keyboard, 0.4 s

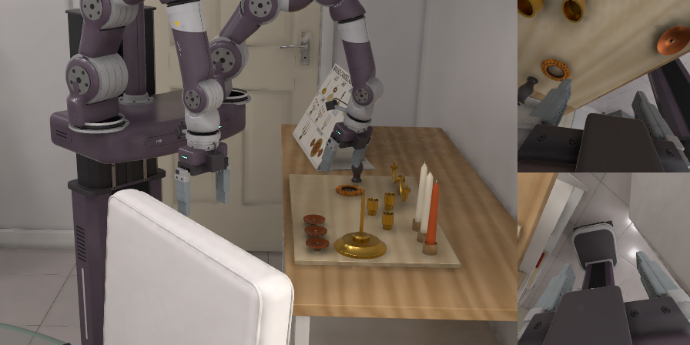R -105 555 1460, 0 100 0, -70 0 -71, 94. L 225 606 1894, -22 93 28, -82 -2 -57, 94. Base. Camera 751, 1 32 95, 100 -2 0

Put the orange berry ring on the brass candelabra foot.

L> d21 f40 w83 i5 e3 j3
